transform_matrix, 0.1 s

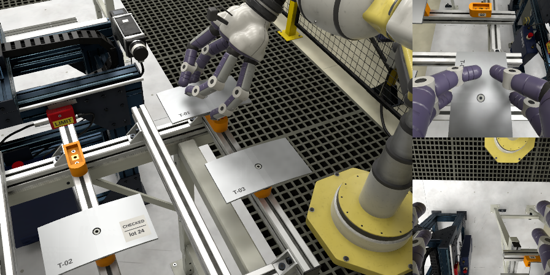R 576 11 237, 0 0 -100, -59 81 0, 202, tips 29 -117 235, 29 116 235, -29 116 235, -29 -116 235. L 739 446 121, 53 35 -77, 56 -83 1, 13, tips 29 27 230, 29 -12 227, -29 -69 235, -29 68 234. Camera 578 1228 783, 12 -68 -72, -98 -18 1
right matrix: -0.808 -0.589 -0.001 0.576 -0.589 0.808 0.001 0.011 0.000 0.002 -1.000 0.237; gripper: 0.202; thumb: 0.029 -0.117 0.235; index: 0.029 0.116 0.235; middle: -0.029 0.116 0.235; ring: -0.029 -0.116 0.235
left matrix: 0.641 0.558 0.528 0.739 0.436 -0.830 0.347 0.446 0.632 0.008 -0.775 0.121; gripper: 0.013; thumb: 0.029 0.027 0.230; index: 0.029 -0.012 0.227; middle: -0.029 -0.069 0.235; ring: -0.029 0.068 0.234

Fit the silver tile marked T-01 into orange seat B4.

right matrix: -0.808 -0.589 0.000 0.576 -0.589 0.808 0.000 0.011 0.000 0.000 -1.000 0.237
left matrix: 0.654 0.561 0.507 0.719 0.443 -0.828 0.344 0.431 0.613 0.000 -0.790 0.115; thumb: 0.029 0.026 0.229; index: 0.029 -0.011 0.227; middle: -0.029 -0.040 0.231; ring: -0.029 0.039 0.231
